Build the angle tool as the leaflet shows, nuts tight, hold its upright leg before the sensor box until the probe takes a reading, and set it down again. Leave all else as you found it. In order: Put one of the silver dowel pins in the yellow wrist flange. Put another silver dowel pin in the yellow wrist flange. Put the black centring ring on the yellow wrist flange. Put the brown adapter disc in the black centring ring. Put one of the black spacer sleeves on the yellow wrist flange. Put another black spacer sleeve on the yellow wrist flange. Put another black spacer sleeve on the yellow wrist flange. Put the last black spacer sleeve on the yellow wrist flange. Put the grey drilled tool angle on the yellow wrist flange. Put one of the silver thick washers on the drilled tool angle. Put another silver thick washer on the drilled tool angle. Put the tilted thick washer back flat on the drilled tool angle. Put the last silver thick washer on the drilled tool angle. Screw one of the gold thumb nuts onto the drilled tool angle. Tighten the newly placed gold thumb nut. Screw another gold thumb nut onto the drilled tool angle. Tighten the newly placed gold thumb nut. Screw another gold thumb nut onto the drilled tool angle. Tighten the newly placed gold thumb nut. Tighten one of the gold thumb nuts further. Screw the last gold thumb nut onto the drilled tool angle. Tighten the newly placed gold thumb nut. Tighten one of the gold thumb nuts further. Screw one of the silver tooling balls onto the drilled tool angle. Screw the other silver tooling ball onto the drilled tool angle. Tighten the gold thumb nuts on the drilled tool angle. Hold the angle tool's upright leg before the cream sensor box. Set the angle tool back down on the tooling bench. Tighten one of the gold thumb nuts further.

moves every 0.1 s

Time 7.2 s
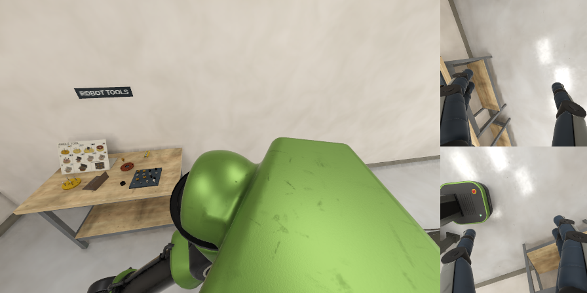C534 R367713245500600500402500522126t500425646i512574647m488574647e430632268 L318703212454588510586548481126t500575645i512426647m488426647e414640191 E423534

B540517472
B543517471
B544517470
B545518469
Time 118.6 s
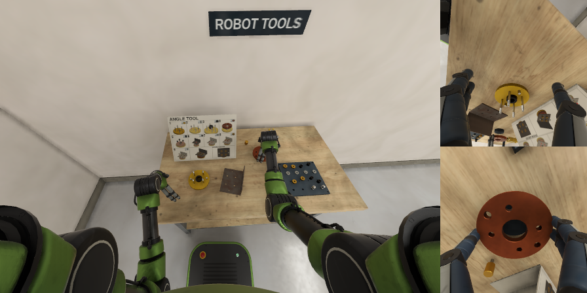C551 R567698393500600500464500407111t500437645i512566647m488565646e556646290 L433688329522597513449500586126t500575645i512426647m488426647e447657225 E500552

hold
hold
hold
hold
R499492498
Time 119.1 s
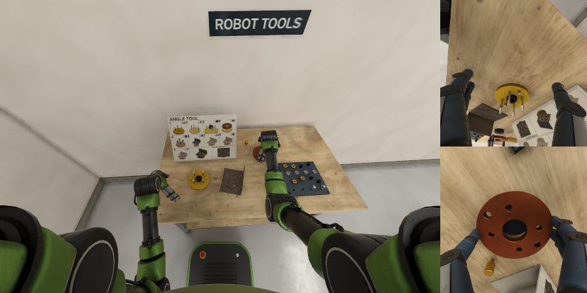C551 R567697393500600500464500407111t500437645i512566647m488565646e556646290 L433688329522597513449500586126t500575645i512426647m488426647e447657225 E500552

R498486497
R494477494
R489472490
R480473483500501500500
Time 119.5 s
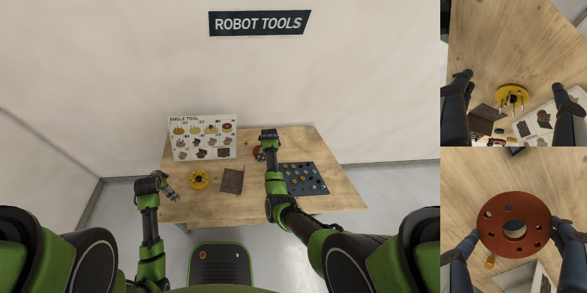C551 R566692392500600500464500407111t500437646i512565647m488565646e556646289 L433688329522597513449500586126t500575645i512426647m488426647e447657225 E500552

R470477477500503500500
R460482470500505500500
R453484468500507500500
R450488467499508500500
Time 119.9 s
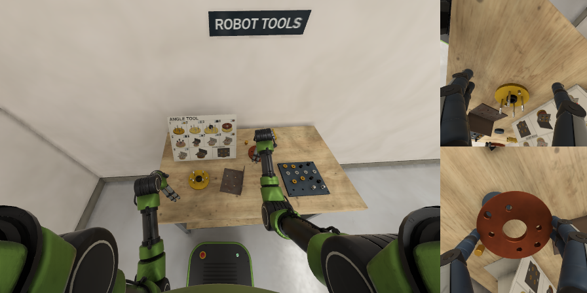C551 R555686384500600500460500408111t500437646i512565647m488565646e552650283 L433688329522597513449500586126t500575645i512426647m488426647e447657225 E500552

R449490469499508500500
R447494473499509500500
R446496475500509500500
R444498477500509500500
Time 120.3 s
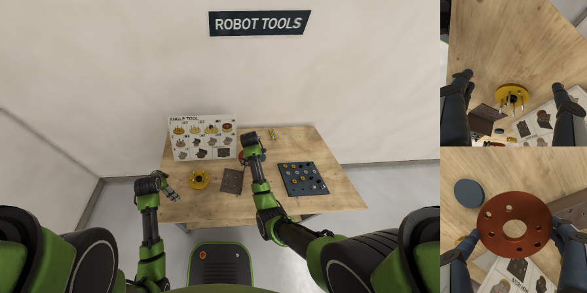C551 R539684375500600500451500413111t500437646i512565647m488565646e547652278 L433688329522597513449500586126t500575645i512426647m488426647e447657226 E500552

R444498478500508500500
R444500479499508500500
R445500480499508500500
R444500480499509501500
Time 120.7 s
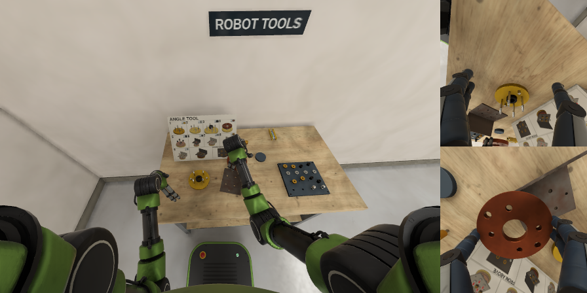C551 R521684369501600500443500418111t500437646i512565647m488565646e541652277 L433688329522597513449500586126t500575645i512426647m488426647e448657226 E500552

R444500479500509501500
R443499479500508500500
R443498479500508500500
R443496479499508500500
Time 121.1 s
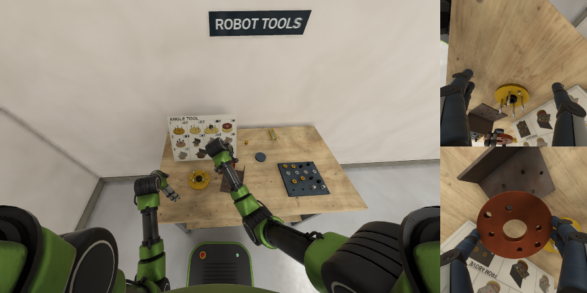C551 R503684362501600500436500423111t500437646i512565647m488565646e534650277 L433688329522597513449500586126t500575645i512426647m488426647e448657226 E500552

R443496480499508500500
R444498480500508500500
R447500481500507501500
R451501482500505501500
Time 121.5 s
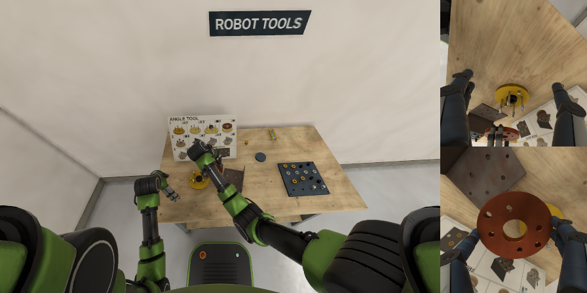C551 R488684357501600499430500428111t500437646i512565647m488565646e526647278 L433688329522597513449500586126t500575645i512426647m488426647e448657226 E500552

R456502485
R461503487
R465504490
R473508493
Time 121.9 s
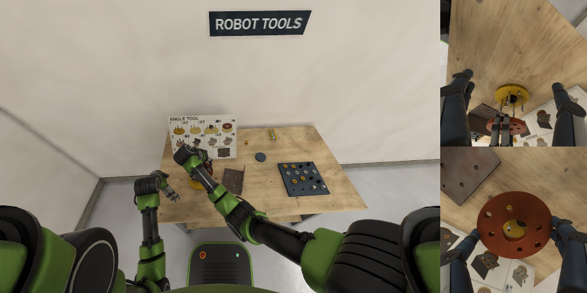C551 R472686352500600499428500431111t500437646i512565647m488566646e519644279 L433688329522597513449500586126t500575645i512426647m488426647e448657226 E500552

R481511496
R489512497
R495510498
hold
